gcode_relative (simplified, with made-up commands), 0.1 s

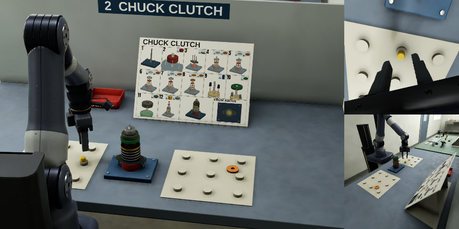R 446 -12 76, 0 0 -100, -93 -37 0, 37. Base. Camera -1091 -385 1012, 88 5 -47, 6 -100 0

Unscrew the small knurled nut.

G91 G1 X-1.6 Y-12.6 Z19.0 A0.0 B-0.1 C-9.3 S43.0
